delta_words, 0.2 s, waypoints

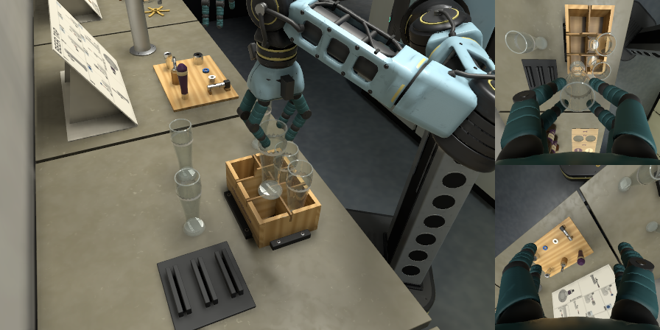R -74 404 1052, 0 100 0, -21 0 -98, 112, tips 19 -66 131, 19 66 131, -19 66 131, -19 -66 131. L 44 413 548, 1 100 0, 93 -1 37, 31, tips 19 24 130, 19 -24 131, -19 -22 131, -19 22 130. Camera 1486, 0 67 74, 100 0 0

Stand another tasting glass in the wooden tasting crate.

R right 1 tipaway 0 L down 51 away 2 tipaway 0 close 14t500490497i500518494m500517494r500483494
